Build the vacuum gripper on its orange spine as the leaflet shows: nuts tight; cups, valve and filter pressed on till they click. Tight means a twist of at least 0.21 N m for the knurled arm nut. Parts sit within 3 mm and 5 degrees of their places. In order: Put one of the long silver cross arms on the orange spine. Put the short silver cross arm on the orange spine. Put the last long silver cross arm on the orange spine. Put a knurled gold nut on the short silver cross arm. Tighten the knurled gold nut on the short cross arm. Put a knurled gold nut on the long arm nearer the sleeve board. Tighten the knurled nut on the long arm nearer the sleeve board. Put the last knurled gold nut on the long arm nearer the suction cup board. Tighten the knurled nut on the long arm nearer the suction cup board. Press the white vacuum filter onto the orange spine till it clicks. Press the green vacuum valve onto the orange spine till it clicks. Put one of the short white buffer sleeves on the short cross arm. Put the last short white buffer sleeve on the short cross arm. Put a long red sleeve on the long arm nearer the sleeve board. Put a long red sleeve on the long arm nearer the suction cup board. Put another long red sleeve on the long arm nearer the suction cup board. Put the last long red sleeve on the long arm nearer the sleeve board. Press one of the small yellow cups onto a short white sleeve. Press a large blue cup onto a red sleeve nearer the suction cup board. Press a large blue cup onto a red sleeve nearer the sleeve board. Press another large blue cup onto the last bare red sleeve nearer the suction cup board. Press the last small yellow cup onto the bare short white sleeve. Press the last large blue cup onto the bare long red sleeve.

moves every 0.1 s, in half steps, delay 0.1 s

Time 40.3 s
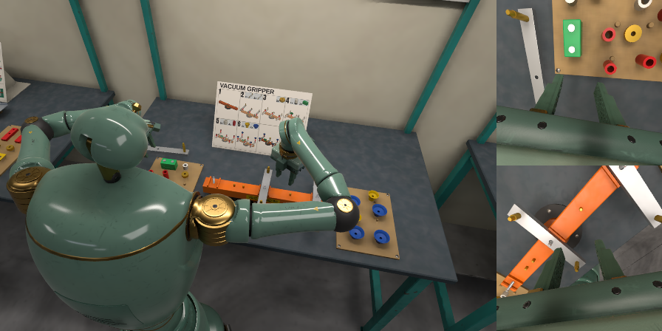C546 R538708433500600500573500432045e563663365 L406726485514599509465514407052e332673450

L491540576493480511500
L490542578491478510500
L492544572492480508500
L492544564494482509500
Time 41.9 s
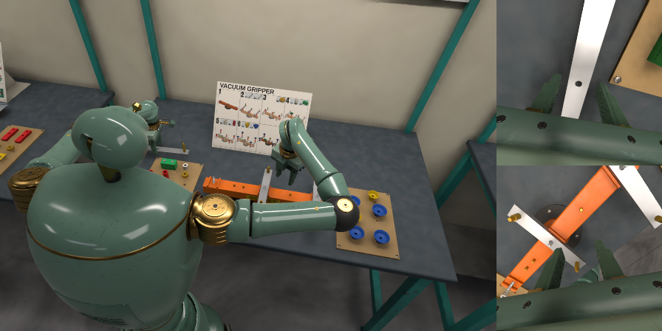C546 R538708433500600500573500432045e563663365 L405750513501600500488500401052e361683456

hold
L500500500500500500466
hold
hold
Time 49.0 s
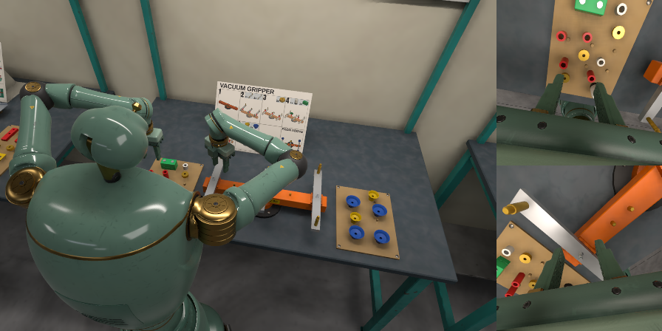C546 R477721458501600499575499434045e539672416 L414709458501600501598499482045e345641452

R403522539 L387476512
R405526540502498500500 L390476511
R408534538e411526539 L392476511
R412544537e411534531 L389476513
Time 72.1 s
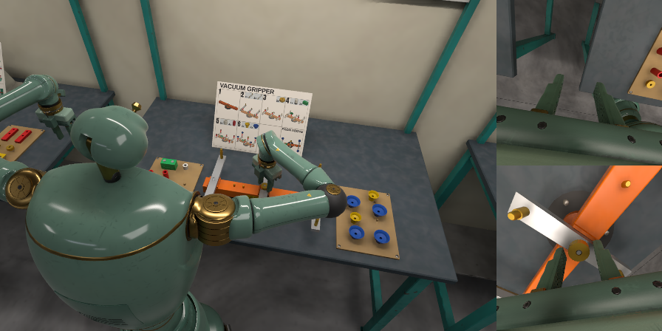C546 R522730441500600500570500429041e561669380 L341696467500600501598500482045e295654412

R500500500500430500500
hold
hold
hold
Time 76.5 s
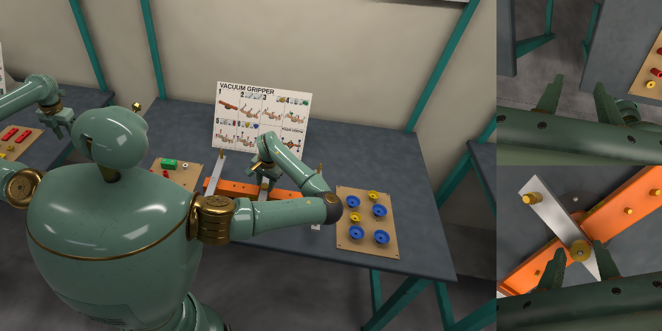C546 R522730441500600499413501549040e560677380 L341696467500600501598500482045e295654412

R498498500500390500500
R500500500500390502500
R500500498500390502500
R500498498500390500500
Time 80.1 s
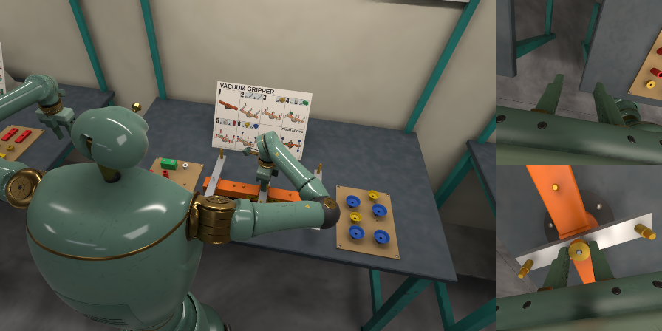C546 R522730442500600500540500592029e559682379 L341696467500600501598500482045e295654412

R500500498500566500500
R500500500500526500500
hold
R500500500
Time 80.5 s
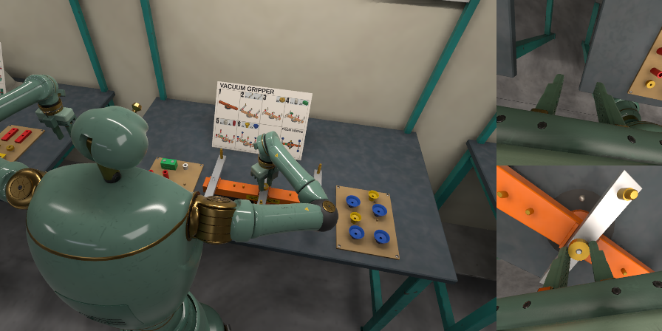C546 R522730441500600500579500561029e558685379 L341696467500600501598500482045e295654412

hold
hold
R500500500500528500500
R500500500500552500500
R500500500500542500500
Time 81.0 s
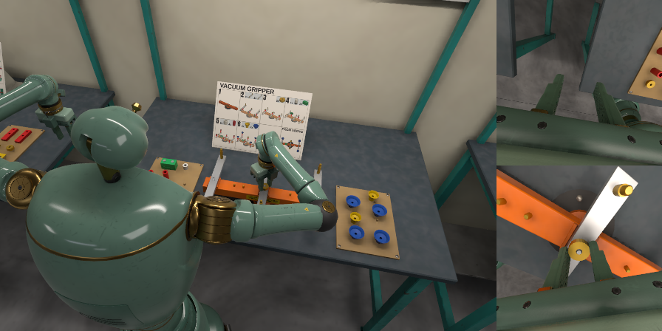C546 R522730441500600499586500551030e558685379 L341696467500600501598500482045e295654412

hold
hold
hold
R500500500500502500516
hold
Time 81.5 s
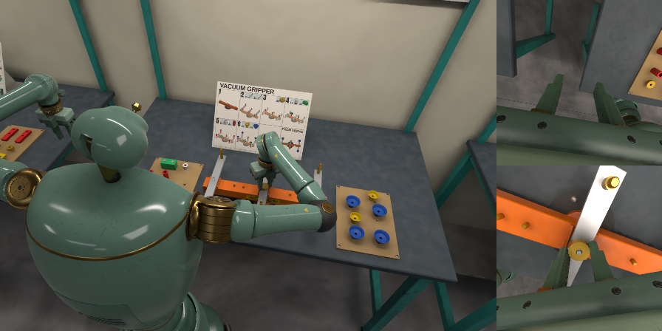C546 R522730442500600500592500540029e558686379 L341696467500600501598500482045e295654412

hold
hold
R500498498
hold
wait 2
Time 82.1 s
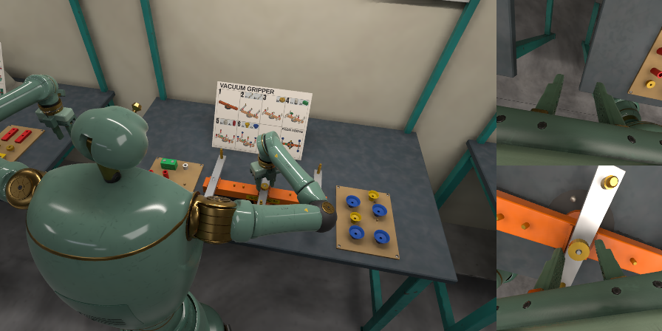C546 R522730441500600500592500539045e558686379 L341696467500600501598500482045e295654412

R492472500500492500500
R479446503500480500500
R457444507500458500500
R437456511500436500500e489474551
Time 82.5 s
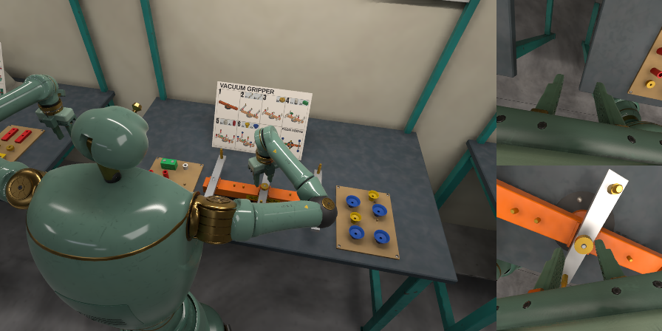C546 R519723442500600500587500549045e558684381 L341696467500600501598500482045e295654412

R427472512500426500500
R426486514500424500500
R424498514500422500500
R425504512500424500500
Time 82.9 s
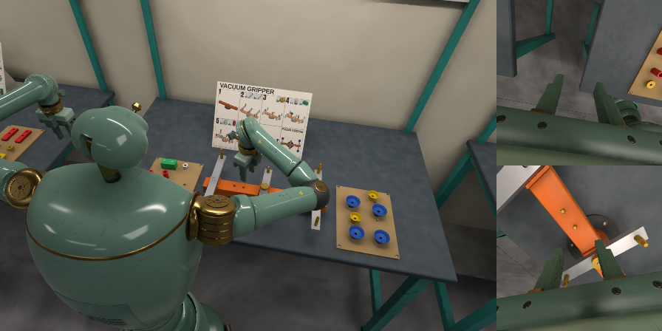C546 R504718445501600500548500588045e554680394 L341696467500600501598500482045e295654412

R425508512500422502500
R427510512500424502500
R425512512500424500500
R425512512502422500500
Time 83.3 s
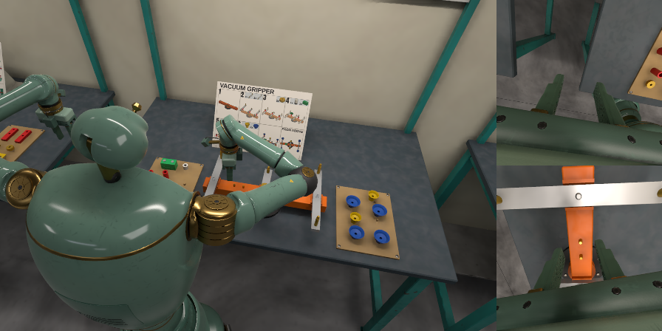C546 R487720448501600499491501600045e547679406 L341696467500600501598500482045e295654412

R427512512501424502500
R425512512500424502500
R425510512500424500500
R424512514502422500500
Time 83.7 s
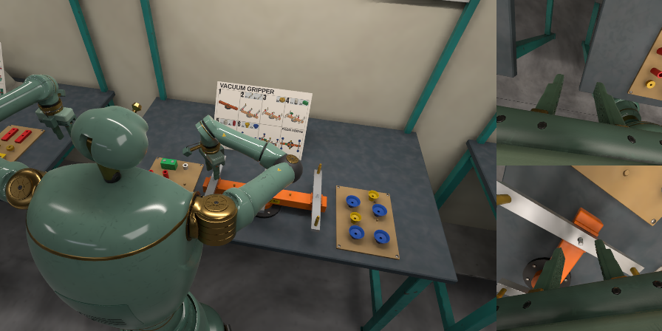C546 R469723451501600500432501573045e533677420 L341696467500600501598500482045e295654412

R427512512501424502500
R425512512500424502500
R427510512500424500500
R427512512502424500500
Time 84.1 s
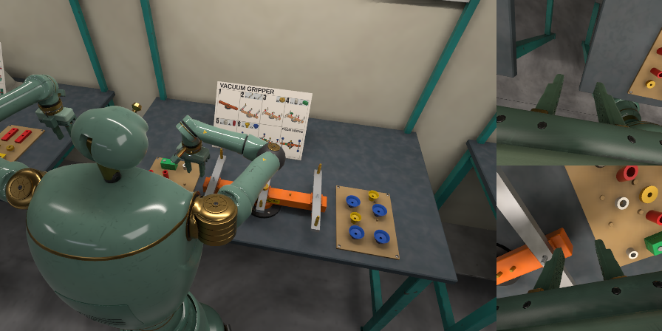C546 R454726453501600499405501530045e524676427 L341696467500600501598500482045e295654412

R425514512501424502500
R425516512500424502500
R424518514500424502500e430498521
R427522512501424502500e430504517
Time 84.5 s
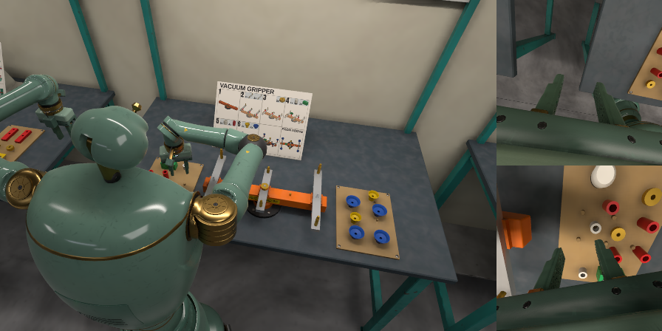C546 R438729456501600499404501473045e509673434 L341696467500600501598500482045e295654412

R429530511502426500500
R435536510502434500500
R457538507501454502500
R477536502500476502500
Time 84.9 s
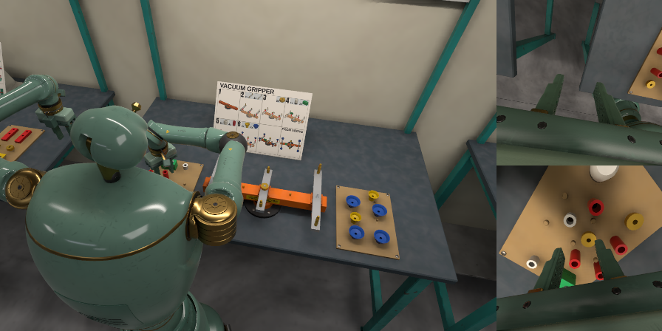C546 R423736459501600500430501428045e493673437 L341696467500600501598500482045e295654412

R492520500500492502500
hold
hold
hold
R494514499
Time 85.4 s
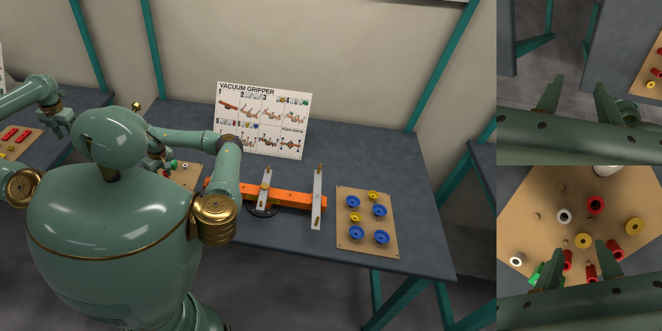C546 R421740459500600500435500424045e490676437 L341696467500600501598500482045e295654412

R486528497
R488538497
R496540499
R500532498
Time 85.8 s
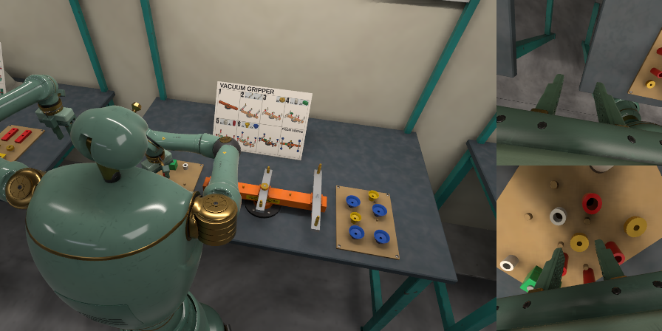C546 R419745458500600500435500424045e488679436 L341696467500600501598500482045e295654412

R502520499
R500510500
R500502500
hold
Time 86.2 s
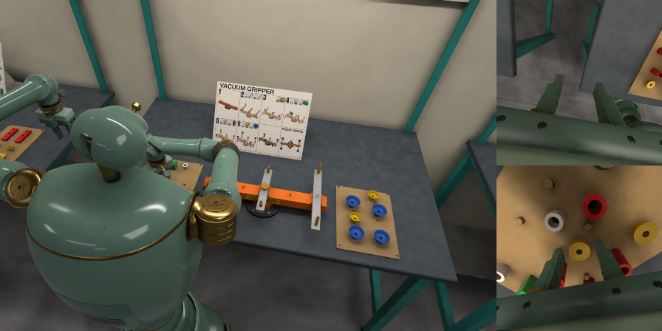C546 R420751458500600500435500424045e487682436 L341696467500600501598500482045e295654412

hold
R500498498500500500473
hold
R500500500
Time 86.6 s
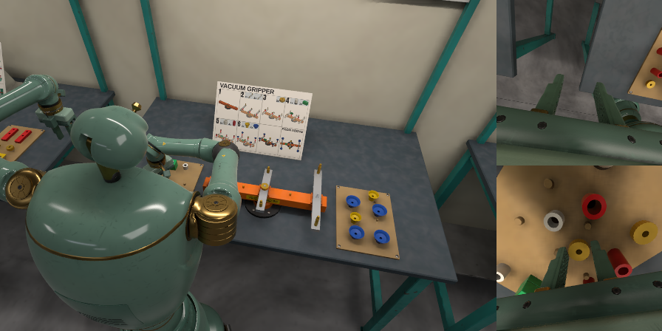C546 R420750458500600500435500424029e487682436 L341696467500600501598500482045e295654412

hold
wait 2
R506472500502492500500
R515442498502480500500
R532430496500460500500
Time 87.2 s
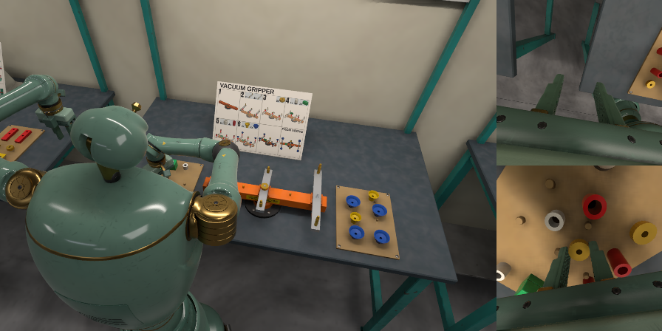C546 R420748458500600500437500422029e488681436 L341696467500600501598500482045e295654412

R547430494498438500500
R555440494499426498500e554448499
R557454494499424498500
R557464494498426500500
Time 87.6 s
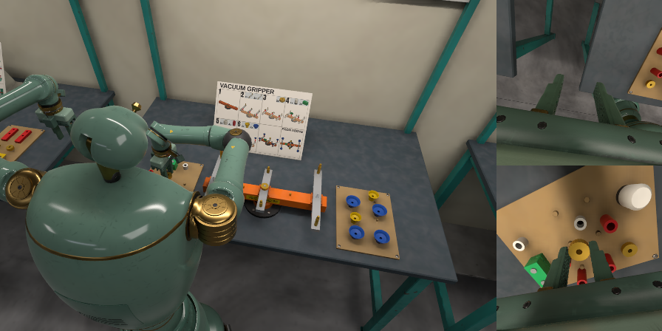C546 R429734458500600501473501404029e498669437 L341696467500600501598500482045e295654412

R557468494500426500500
R558474492500424500500
R558476492499424498500
R557478494499424498500
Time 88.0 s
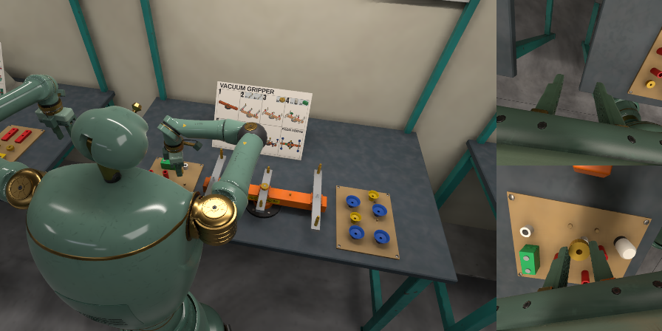C546 R441727456499600501529501404029e510660434 L341696467500600501598500482045e295654412

R557480494500424498500
R558482492500426500500
R558482492498424500500
R557484494499426498500
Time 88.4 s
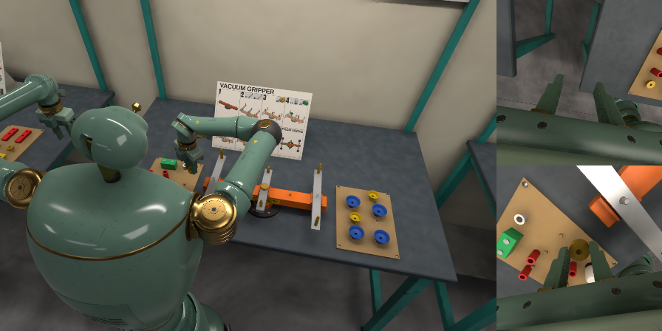C546 R454723455500600501576501435029e520653429 L341696467500600501598500482045e295654412

R557484496500426498500
R555486494500424500500
R553490493498428500500
R543498494500444498500
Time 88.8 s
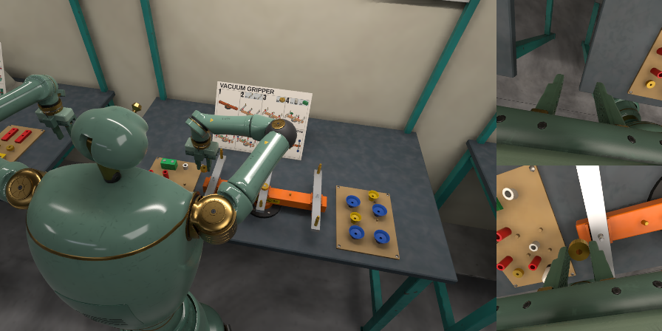C546 R466720454500600500599500486029e530648422 L341696467500600501598500482045e295654412

R528506497500464498500
R513504497500482500500
R504502499500494500500
hold
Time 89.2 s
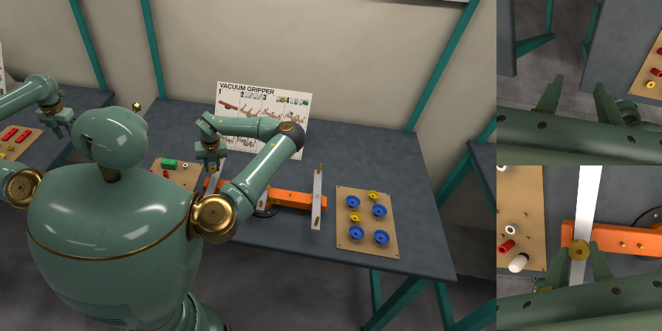C546 R473721453500600500599500516029e534647419 L341696467500600501598500482045e295654412

hold
hold
hold
R503508488
R503518480
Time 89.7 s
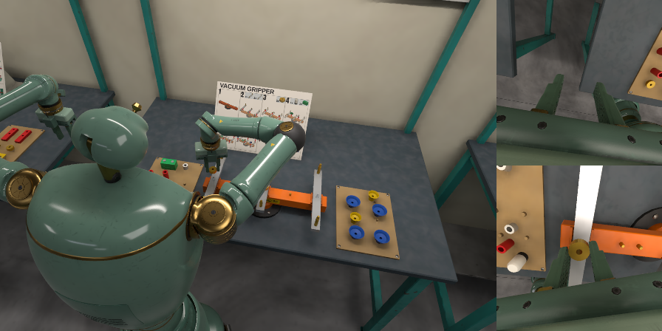C546 R473721453500600500599500517029e534647419 L341696467500600501598500482045e295654412

R503522486
R501520494
R500520498
R500518500
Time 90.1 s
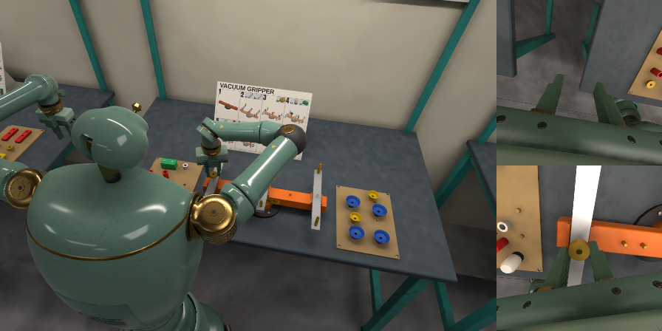C546 R473725451500600500599500517029e535649418 L341696467500600501598500482045e295654412

R500514500
R500510498
hold
hold
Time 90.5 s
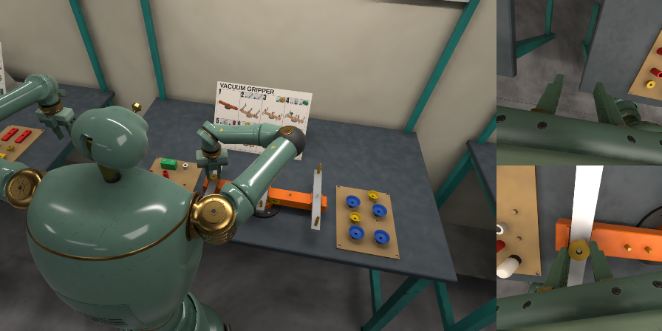C546 R473729451500600500599500517029e535651419 L341696467500600501598500482045e295654412

R500502500500546500500
R500502500500594500500
R500502498500612500500
R500502498500614500500
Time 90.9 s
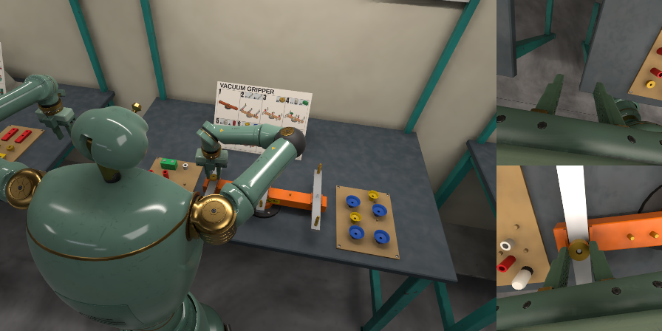C546 R473729451500600500599500483029e535653419 L341696467500600501598500482045e295654412

R500502498500614500500e507530498
R500502498500616500500
R502502499500614500500
R502502499500614502500
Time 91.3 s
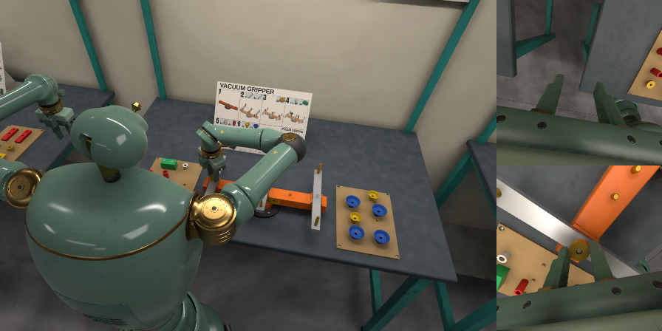C546 R473729451501600500553500415029e536658419 L341696467500600501598500482045e295654412

R502502499500616500500
R502500499500616500500
R502500499502614500500
R502500499502614500500
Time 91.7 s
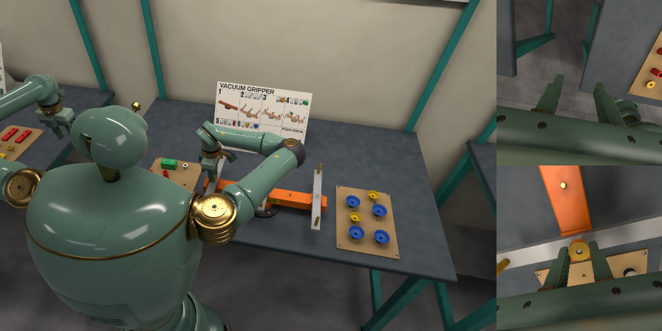C546 R473729451500600500470500405029e537663418 L341696467500600501598500482045e295654412

R502500499500612500500
R502500499500614500500
R502500499500614500500
R502500499500612500500
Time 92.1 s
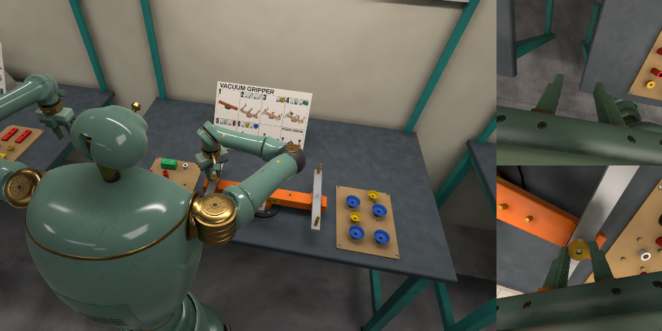C546 R473729451500600500408500460029e538669417 L341696467500600501598500482045e295654412

R502500499500612500500
R502500499500614500500
R502500499500612500500
R502500499500614500500
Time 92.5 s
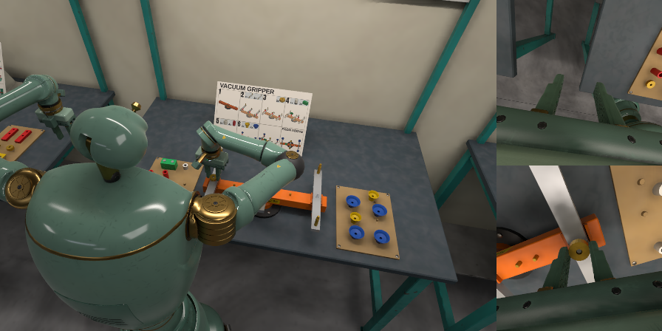C546 R473729451500600500409500542029e537675417 L341696467500600501598500482045e295654412

R502500499500614500500
R502500499500612500500e493538496
R502500499500612500500
R502500499502614500500e497516497
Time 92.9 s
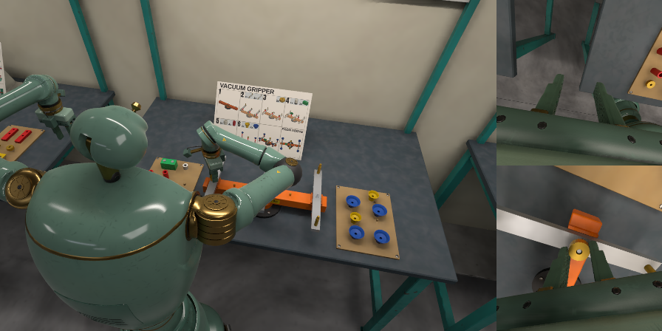C546 R473729451500600500472500596029e536682416 L341696467500600501598500482045e295654412

R502500499502612500500e500500500
R502500499500598500515
R502500499500518498511
R500500498500430498500
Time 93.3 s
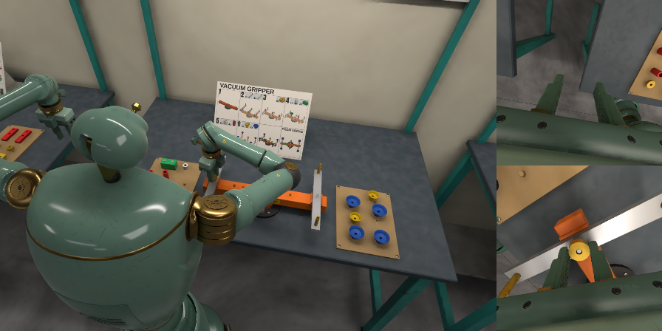C546 R473729451500600500550500587040e536685415 L341696467500600501598500482045e295654412

R500498500500388500500
R500498500500380500500
R500498500500380500500
R500498498500382500500
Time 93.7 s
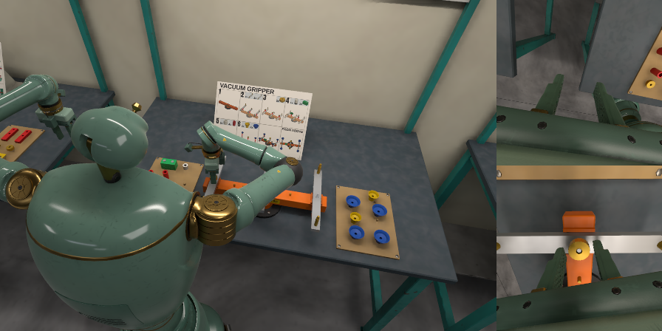C546 R473729451500600500484500599040e537679416 L341696467500600501598500482045e295654412

R500498500500382500500
R498498500500382500500
R498498500500382500500
R500500498500382500500
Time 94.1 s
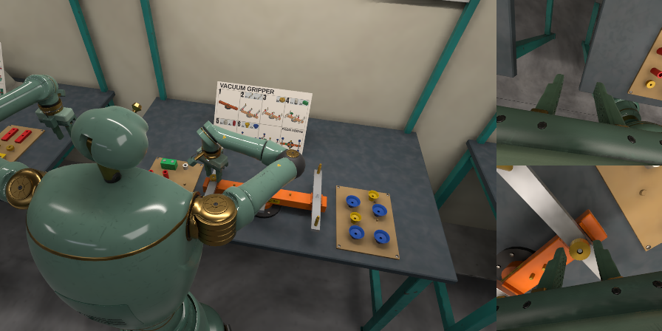C546 R473729451500600500413500549040e538672417 L341696467500600501598500482045e295654412

R500500498500382500500
R500498500500384500500
R500498500500382500500
R500498498498382500500
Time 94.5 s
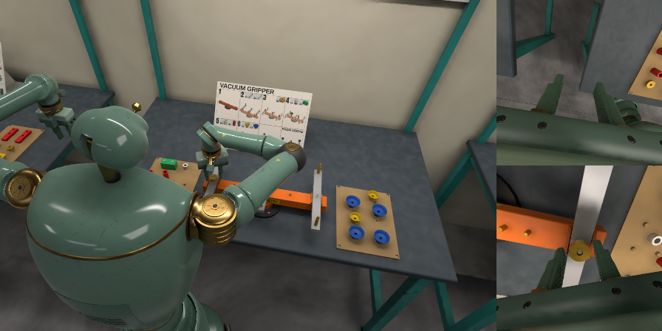C546 R473729451500600500407500463040e538666418 L341696467500600501598500482045e295654412

R500498498498382500500
R500498500500382500500
R500500500500384500500
R500500500500382500500
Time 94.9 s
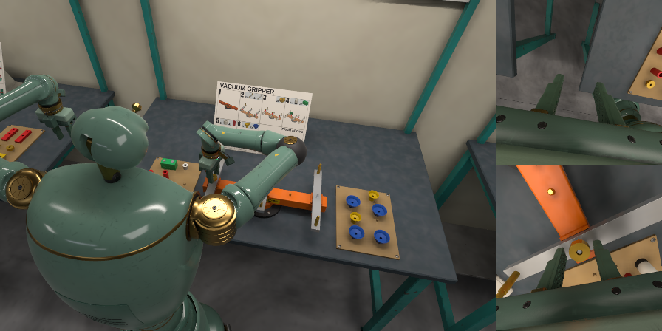C546 R473729451500600500470500405040e537660419 L341696467500600501598500482045e295654412

R500498500500382500500
R499498498500382500500
R499500498500382500500
R500500500498382500500
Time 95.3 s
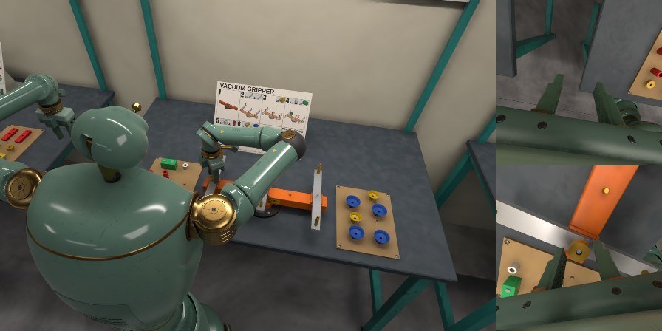C546 R473729451500600500556500417040e536655419 L341696467500600501598500482045e295654412

R500498500498382500500
R500498500500382500500
R500498498500382500500
R500498498500398500481
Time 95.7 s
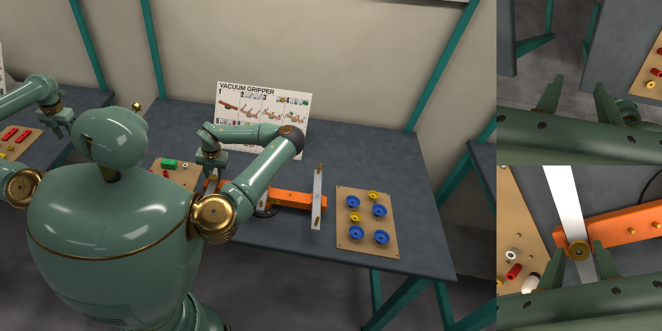C546 R473729451500600500600500491040e534650419 L341696467500600501598500482045e295654412

R500500500500482500500
R500500500500570500500
R500500500500612500500
R500500500500618500500
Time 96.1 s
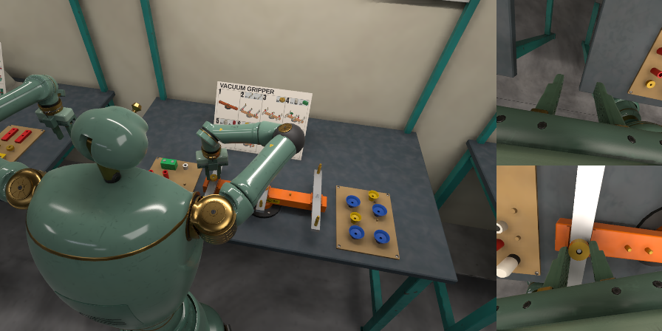C546 R473729451500600500600500508029e534650419 L341696467500600501598500482045e295654412

R500500500500618500500
R500500500500620500500
R502500500500618500500
R502500499502620500500
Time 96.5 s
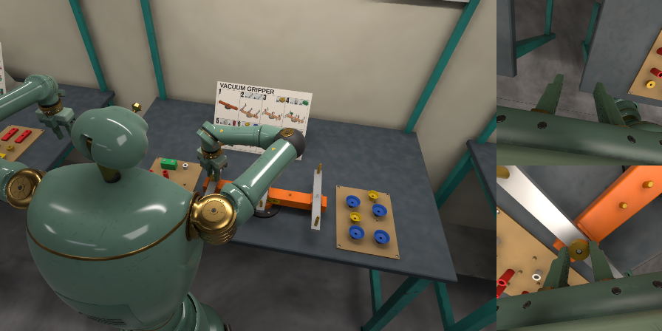C546 R473729451500600500569500427029e535654419 L341696467500600501598500482045e295654412

R502500499502620500500
R502500499500618500500
R502500499500618500500
R502500499500620500500
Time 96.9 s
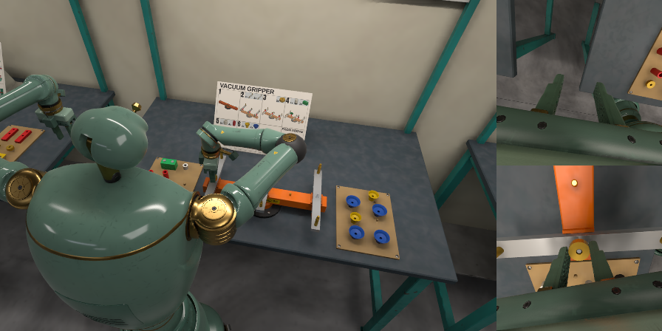C546 R473729451500600500487500401029e537659419 L341696467500600501598500482045e295654412

R502500499500620500500
R502500499500620500500
R502500499500618500500
R502500499500618500500
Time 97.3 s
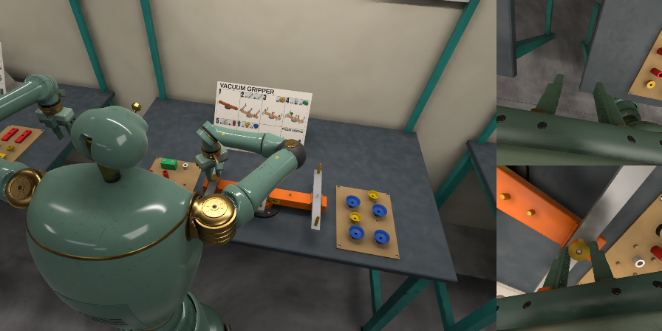C546 R473729451500600500414500449029e537664418 L341696467500600501598500482045e295654412

R502500499500620500500
R502500499500616500500
R502500499500618500500
R502500499500620500500
